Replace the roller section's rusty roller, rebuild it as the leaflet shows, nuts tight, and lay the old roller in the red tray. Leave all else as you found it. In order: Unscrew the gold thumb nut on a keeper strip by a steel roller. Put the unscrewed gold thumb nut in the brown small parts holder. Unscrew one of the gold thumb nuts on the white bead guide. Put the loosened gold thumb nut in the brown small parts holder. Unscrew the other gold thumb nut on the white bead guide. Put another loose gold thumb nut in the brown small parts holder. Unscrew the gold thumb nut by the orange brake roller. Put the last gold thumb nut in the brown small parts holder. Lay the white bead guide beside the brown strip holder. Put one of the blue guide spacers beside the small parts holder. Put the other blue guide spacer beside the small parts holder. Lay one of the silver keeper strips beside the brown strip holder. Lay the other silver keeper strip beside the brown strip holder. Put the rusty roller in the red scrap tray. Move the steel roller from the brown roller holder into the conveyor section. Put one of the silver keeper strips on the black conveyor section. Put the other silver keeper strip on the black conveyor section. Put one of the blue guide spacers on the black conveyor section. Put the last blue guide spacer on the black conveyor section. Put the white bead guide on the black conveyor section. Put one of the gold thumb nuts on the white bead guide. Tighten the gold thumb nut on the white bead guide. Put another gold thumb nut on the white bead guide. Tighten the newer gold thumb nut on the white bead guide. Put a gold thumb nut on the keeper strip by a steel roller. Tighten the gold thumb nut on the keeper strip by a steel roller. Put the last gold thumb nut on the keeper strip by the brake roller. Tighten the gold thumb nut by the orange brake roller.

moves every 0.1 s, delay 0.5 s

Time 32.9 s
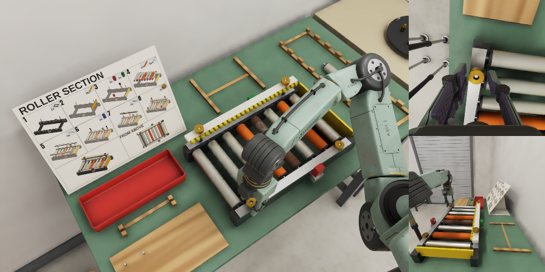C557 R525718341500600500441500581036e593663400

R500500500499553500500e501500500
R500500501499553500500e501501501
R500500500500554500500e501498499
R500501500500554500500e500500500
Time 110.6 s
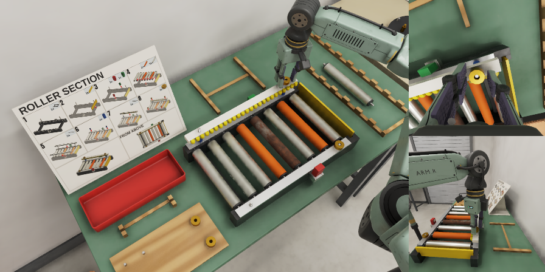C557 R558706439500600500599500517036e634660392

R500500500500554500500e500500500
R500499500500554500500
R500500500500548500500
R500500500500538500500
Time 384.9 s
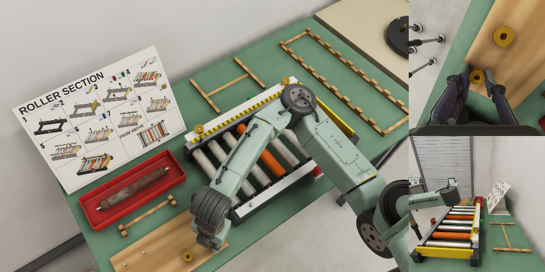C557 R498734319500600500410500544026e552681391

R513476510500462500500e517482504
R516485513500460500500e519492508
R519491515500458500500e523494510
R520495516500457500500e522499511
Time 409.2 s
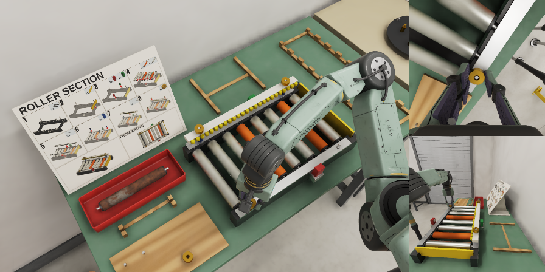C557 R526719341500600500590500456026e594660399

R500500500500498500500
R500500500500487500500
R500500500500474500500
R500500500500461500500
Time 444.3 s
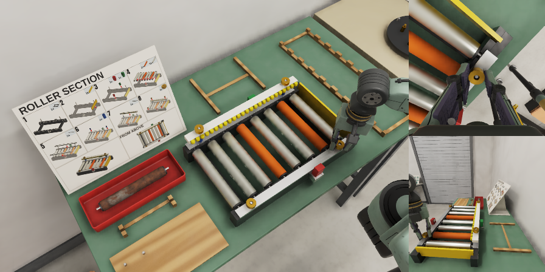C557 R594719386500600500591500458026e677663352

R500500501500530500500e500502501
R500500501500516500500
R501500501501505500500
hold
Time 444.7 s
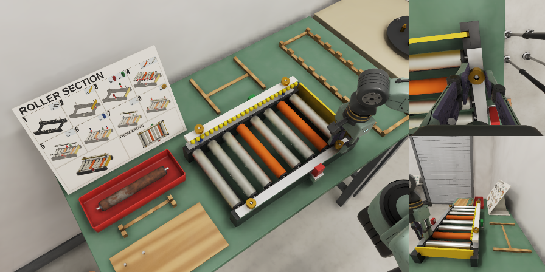C557 R594719386500600500538500407026e677663352

hold
R500500501500499500514
R500500501500499500510
hold
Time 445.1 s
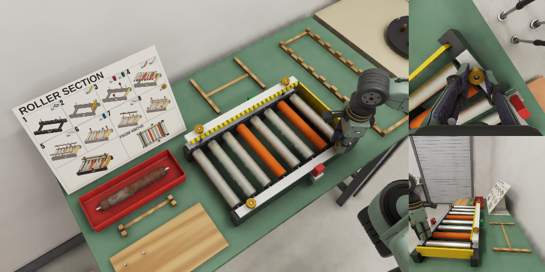C557 R594719386500600500492500400026e677661351

hold
hold
hold
R500500500500494500500
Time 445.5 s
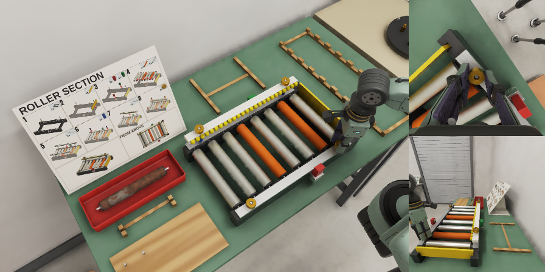C557 R594719386500600500491500400026e677661351

R500500500500482500500
R500500500500467500500
R500500500500455500500
R500501500501449500500e502527515
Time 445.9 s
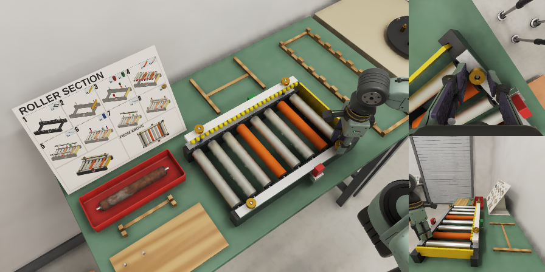C557 R594719387500600500491500400036e677661351

R500501500500447499500e500519512
R500500500500448499500e499509506
R500500500500447500500e500501500
R500500500500446500500e500496498
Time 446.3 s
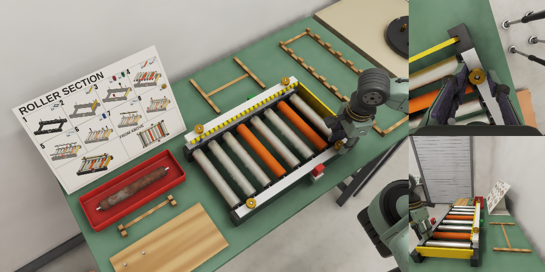C557 R594719387500600500528500404036e678666353

R500500499500447500500e500499500
R500500500500446500500e500498500
R500500500500446500500e500502502
R500500500500447499500e499501501
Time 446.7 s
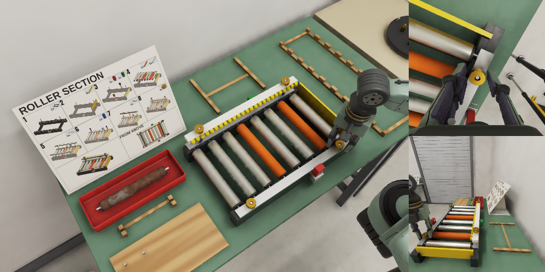C557 R594719387500600500588500453036e678675358

R500500500500446500500e499501500
R500499500500447500500e500500500
R500500500500447500500e500496499
R500501500500447500500e500498499
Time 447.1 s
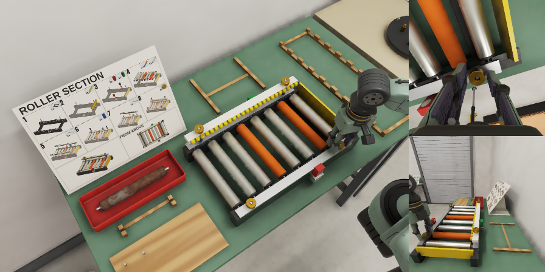C557 R594719387500600500595500533036e678674358

R500500500500448500500e500503501
R500500500500447500500e500500500
R500500500500446500500e500502502
R500500500500446500500e500501500
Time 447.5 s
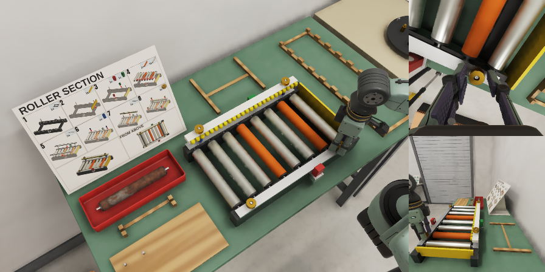C557 R594719387500600500540500592036e678675358

R500500500500446500500e500496497
R500500500500447500500e500500500
R500500500500446500500e500500500
R500500500500446500500e500501500
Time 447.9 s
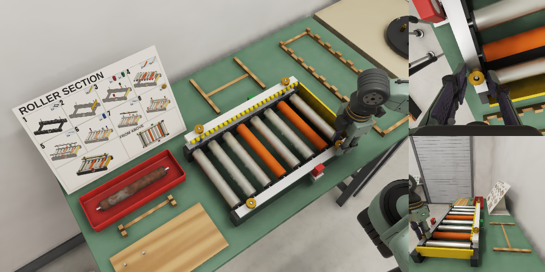C557 R594719387500600500462500593036e678674358

R500500500500446500500e500503501
R500500500500447500500e500500500
R500500500500447500500e500505503
R500500500500452500500e500515508
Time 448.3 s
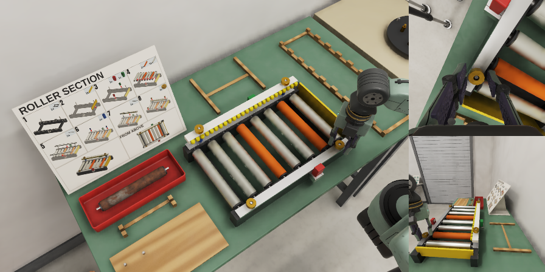C557 R594719387500600500406500535036e678674358

R500500500500462500500
R500500500500475500500
R500500500500490500500
hold
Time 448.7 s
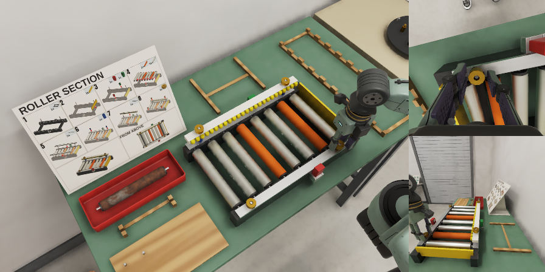C557 R594719387500600500410500456036e678675358

hold
R500500500500500500480
hold
hold
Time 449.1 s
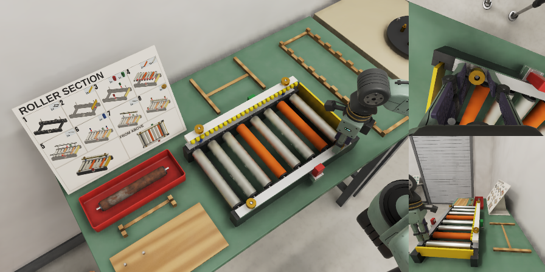C557 R594719387500600500442500418036e678682362

hold
hold
hold
hold
hold
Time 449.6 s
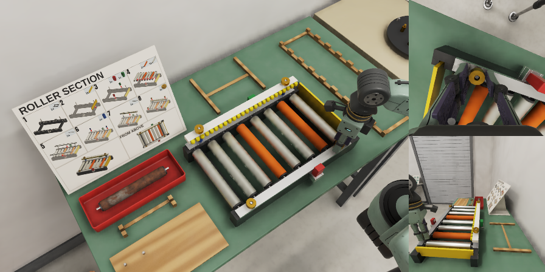C557 R594719387500600500443500418027e677682362

hold
hold
R500500500500512500500e501490495
R500500500500525500500
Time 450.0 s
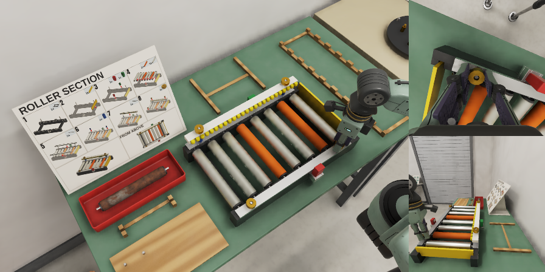C557 R594719386500600500443500418026e677682362

R500500500500536500500e501479489
R501500500500545500500
R501500500500549500500e500472485
R500500500500550500500e498469484
R500500500500550500500
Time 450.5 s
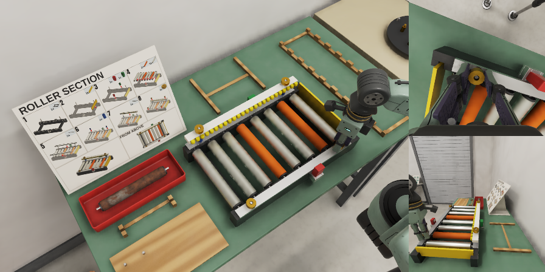C557 R594719386500600500437500423026e678681361

R500500500500550500500e498486492
R500500500500550500500e500499499
R500500500500550500500e500499500
R500500500500550500500e500501501
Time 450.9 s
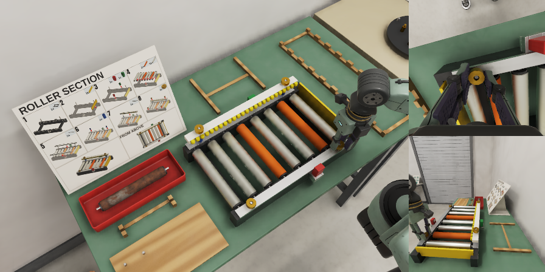C557 R594719387500600500403500476026e678670356

R500500500500550500500e499499499
R500500500500550500500e499498499
R500500499500549500500e500500501
R500500499500550500500e499497499
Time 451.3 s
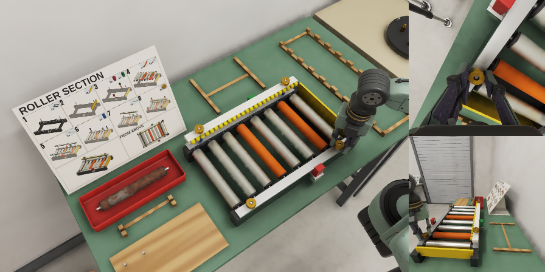C557 R594719387500600500413500549026e677664352

R499500500500550500500e499499500
R499500500500550500500e500504502
R499500500500549500500e500500500
R499500500500550500500e501501501
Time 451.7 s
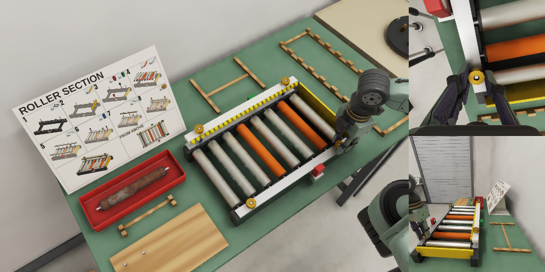C557 R594719387500600500471500596026e677663352

R499500500500550500500e501499500
R499500500501549500500e500498499
R499500500501550500500e500500500
R499500501500550500500e500501501
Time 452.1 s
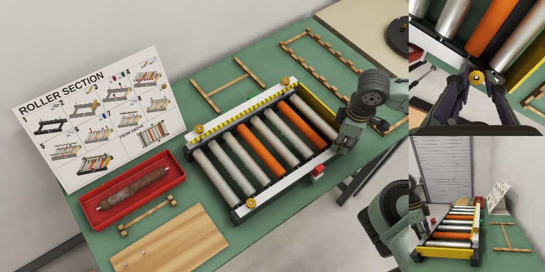C557 R594719387500600500546500589026e677664352

R499500501500549500500e500501501
R499500501501550500500e501502501
R499500501501550500500e500497499
R499500501501550500500e500499500
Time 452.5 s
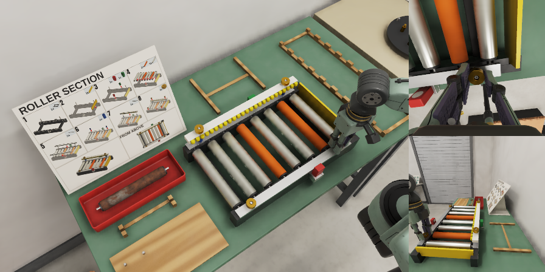C557 R594719386500600500594500533026e677663352

R500500501501550500500e500499499
R500500501500549500500e500499499
R500500501501548500500e499492496
R500500501501541500500e500497498
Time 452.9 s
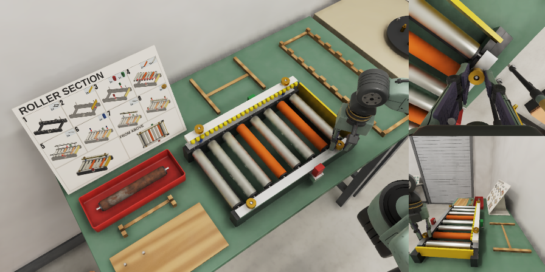C557 R594719386500600500591500458026e677664352

R500500501501531500500e501500500
R500500501501516500500
R500500501501505500500
hold
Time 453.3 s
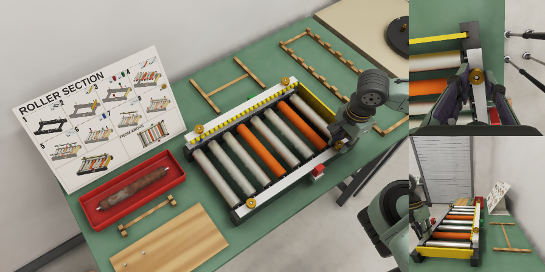C557 R594719386500600500537500407026e677663352

hold
R500500501501500500514
R500500501501500500510
hold
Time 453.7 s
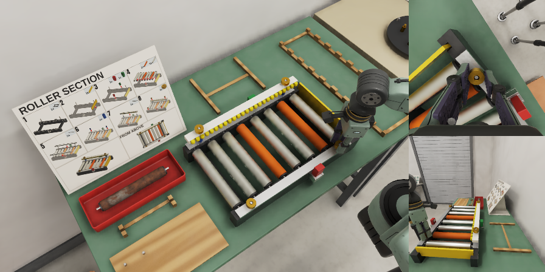C557 R594719386500600500492500400026e677661351

R500500500500499500500
hold
hold
R500500500500493500500
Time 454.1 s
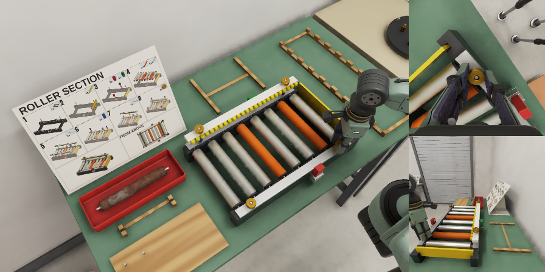C557 R594719386500600500491500400026e677661351

R500500500500481500500
R500500500500468500500
R500500500500456500500
R500500500500449500500e502528515
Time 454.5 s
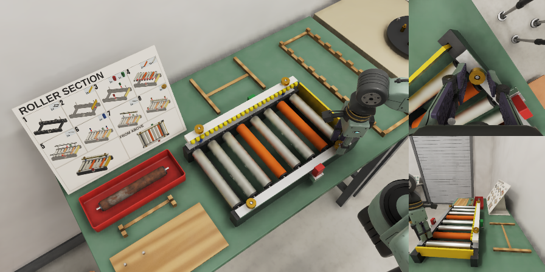C557 R594719387500600500491500400036e677661351

R500501500500447500500e500519510
R500500500500447499500e499507505
R500500500500447499500e499497500
R500500500500446500500e500497499
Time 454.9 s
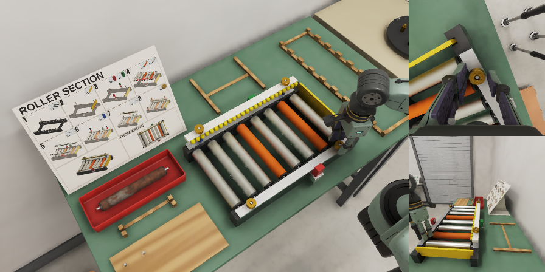C557 R594719387500600500519500402036e678667354

R500500500500446500500e501502500
R500500500500447500500e500500499
R500500500500447500500e500502501
R500500500500446500500e500500501
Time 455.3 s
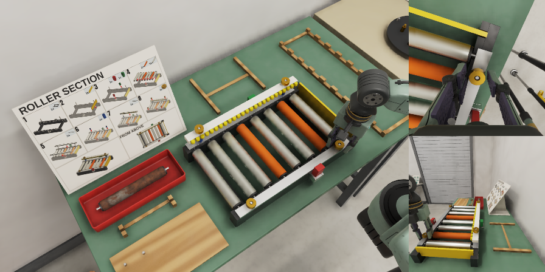C557 R594719387500600500583500444036e678675358

R500500500500447500500e500495498
R500500500500446499500e500499500
R500500500500447500500e500500500
R500500500500447500500e500500500
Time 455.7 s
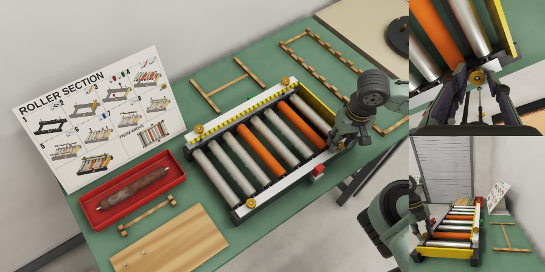C557 R594720387500600500598500522036e678675358

R501500500500447500500e500503501
R500500500500447500500e500501500
R500500500500447500500e500496498
R500500500500447500500e500499499
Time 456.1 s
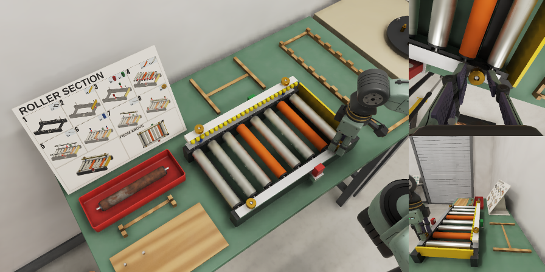C557 R594719387500600500550500587036e678675358

R500500500500447500500e500499499
R500500500500447500500e500503502
R500500500500446500500e500500501
R500500500500446500500e500500500
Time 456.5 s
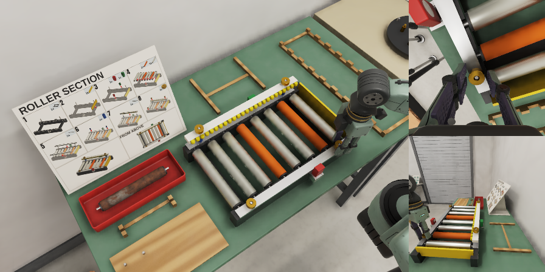C557 R594719387500600500471500596036e678675358

R500500500500446500500e500502501
R500500500500446500500e500500500
R500500500500447500500e500505502
R500500500500451500500e499515507
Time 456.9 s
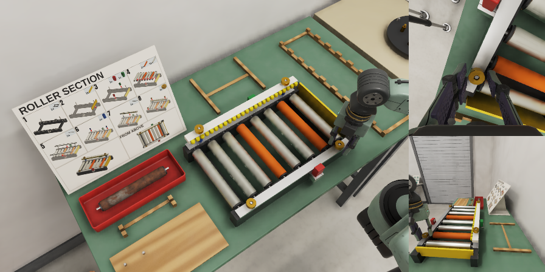C557 R594719387500600500411500545036e678675358

R500500500500461500500
R500500500500475500500
R500500500500490500500
hold
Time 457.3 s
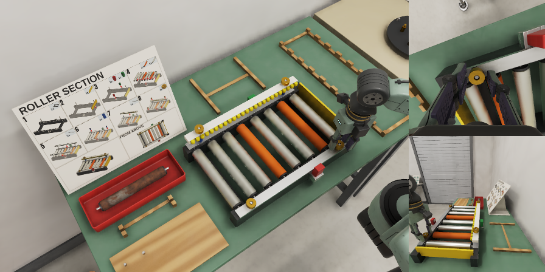C557 R594719387500600500406500466036e678675359

hold
R500500500500500500480
hold
hold
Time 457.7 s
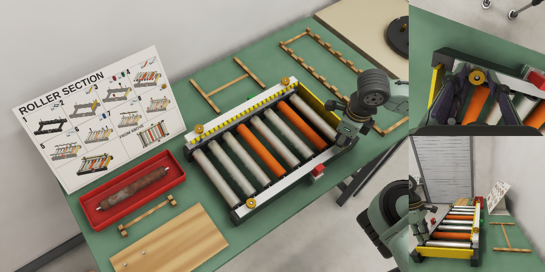C557 R594719387500600500441500419036e678682362

hold
hold
hold
hold
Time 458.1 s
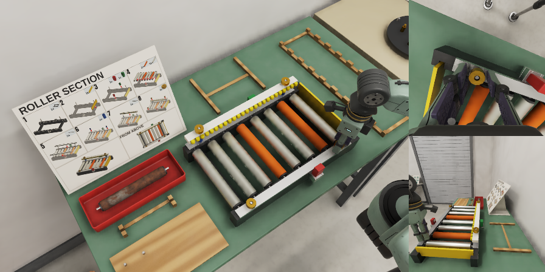C557 R594719387500600500443500418031e678682362

hold
hold
hold
R500500501500512500500e501490496
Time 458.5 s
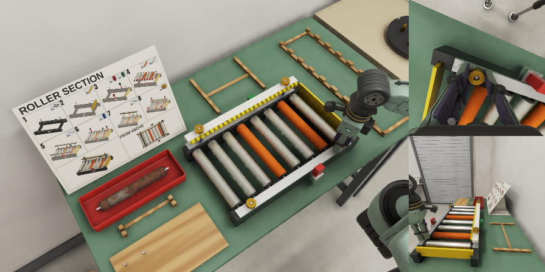C557 R594719386500600500443500418026e678683362

R500500501500525500500
R500500501500537500500e501478489
R500500500500546500500
R500500500500550500500e499472485
R500500500500550500500
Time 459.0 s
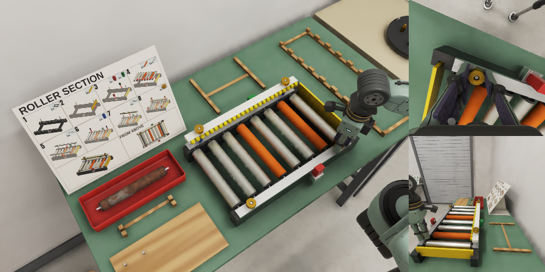C557 R594719386500600500441500419026e678683362

R500500500500549500500e497471485
R500500500500550500500e498483492
R500500500500549500500e498494497
R500500500500550500500e499499499
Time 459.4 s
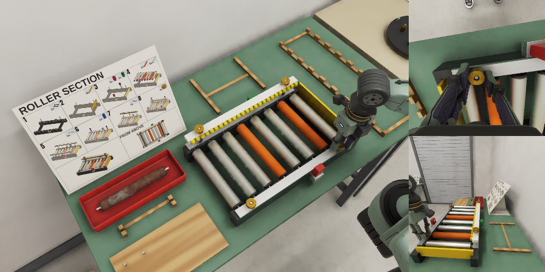C557 R594719386500600500406500467026e678674358

R500500500500551500500e500505503
R500500500500551500500e500502502
R500500500500549500500e499499500
R500500500500550500500e500500500
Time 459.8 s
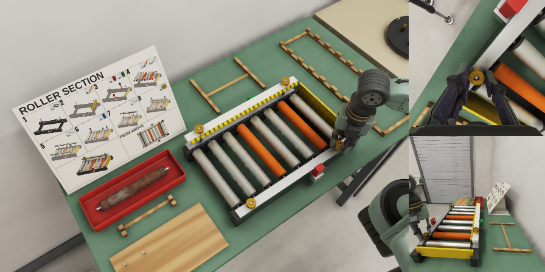C557 R594720387500600500409500540026e677663352

R500500500500550500500e499497499
R500500500500551500500e500500500
R500500500500550500500e499499499
R500500500500550500500e500499500
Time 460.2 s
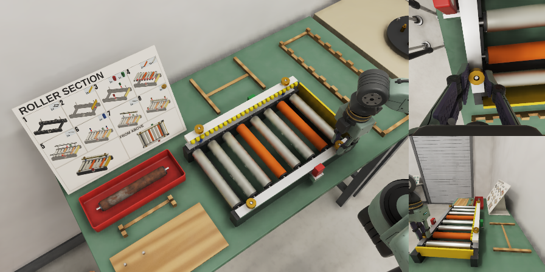C557 R594720387500600500463500593026e677664352

R499500500500550500500e501504503
R499500500500549500500e500501501
R499500500500550500500e500499499
R499500500500551500500e501500500
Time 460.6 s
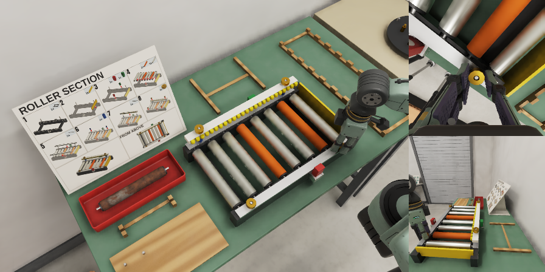C557 R594720387500600500537500593026e677663352

R499500500500550500500e500497499
R499500500500549500500e500500500
R499500500501550500500e500499499
R499500500501549500500e500499500
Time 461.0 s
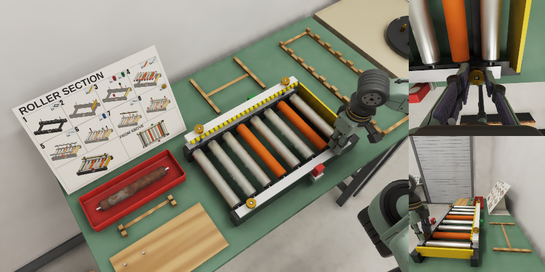C557 R594720387500600500591500542026e677664352

R499500500500549500500e501504503
R500500501500549501500e500497498
R500500501500551501500e500497498
R500500501501550500500e498492496
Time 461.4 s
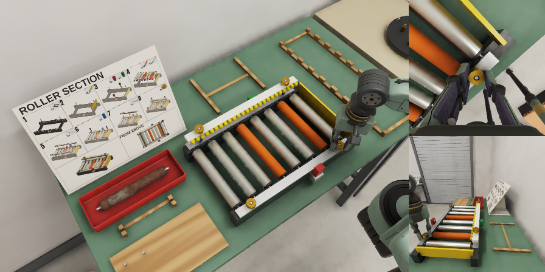C557 R594720386500600500594500467026e677663352

R500500501500542500500e497491495
R500500500500531500500e500501500
R500500500500518500500
hold
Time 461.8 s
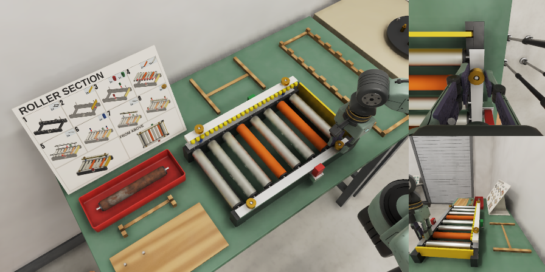C557 R594720386500600500547500412026e677663352

hold
R500500501500501500515
R500500501500501500510
R500500500
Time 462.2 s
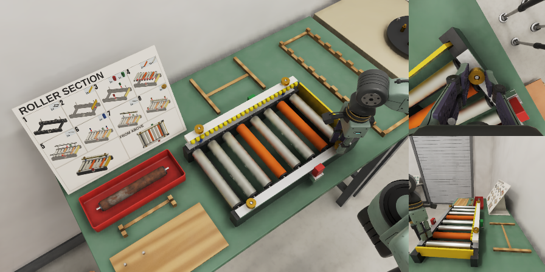C557 R594720386500600500495500400026e677662351

hold
R500500500500498500500
R500500500500488500500
R500500500500476500500
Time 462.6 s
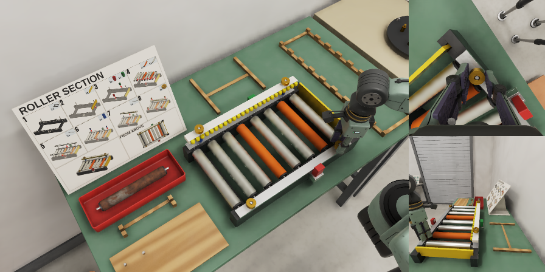C557 R594720387500600500491500400030e677662351

R500500500500463500500
R500500500500454500500
R500501500500451500500
R500501500500450499500e500511507
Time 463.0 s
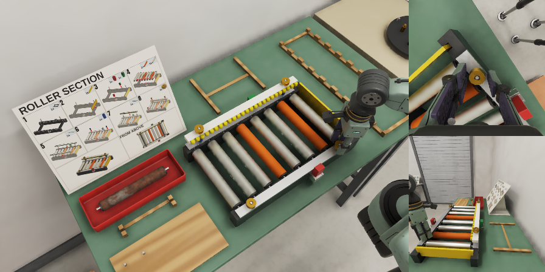C557 R594720387500600500494500400036e677662351

R500500500500451499500e499500502
R500499500500451500500e500497499
R500500500500459500500
R500501500500470500500e500502501
